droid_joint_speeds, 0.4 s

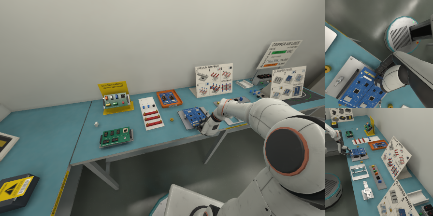R joints 0 6 121 5 49 122, 598 70 51, 65 48 -59, -53 -28 -80, 0, tips 21 56 176, 33 74 177, 8 76 178, -14 58 83, -30 58 75. Torso joints 473. Base. Head 18 42. Camera 21 182 667, 70 23 -67, 31 -95 0

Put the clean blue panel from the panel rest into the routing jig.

[0.17, -0.21, 0.38, 1.02, -0.48, -0.77, 1.00, 0.000, 0.000, 0.000, 0.000, 0.000, 0.000, 0.000, 0.000, 0.000, -0.002, 0.006, -0.009, -0.002, 0.004, -0.006, 0.000, 0.000, 0.000, 0.000, 0.00, 0.00]
